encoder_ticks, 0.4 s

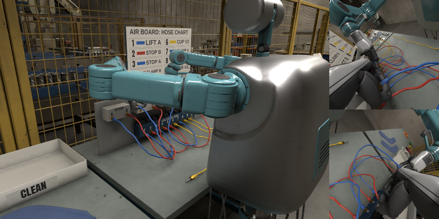R joints 95 22 -81 88 90 -71 -30, 511 -25 234, 23 -20 -95, 0 98 -21, 8, tips 17 30 106, 18 63 108, 7 43 74. L joints 100 36 -93 80 122 -65 -53, 521 117 227, 2 0 -100, 1 100 0, 2, tips 18 -34 106, 19 -57 107, 6 -45 62. Torso joints 358. Base. Camera -261 729 541, 68 -67 -30, -70 -71 0
3128,2297,1129,3047,3072,1235,1710,8,17,30,106,18,63,108,7,43,74,3187,2454,986,2953,3437,1304,1442,2,18,-34,106,19,-57,107,6,-45,62,358,0,0,2048

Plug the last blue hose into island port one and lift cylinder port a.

3056,2454,1192,3120,3153,1310,1615,8,18,31,106,18,63,107,7,43,74,3143,2327,980,2849,3421,1349,1444,1,20,-52,98,23,-40,94,6,-45,62,360,0,0,2048
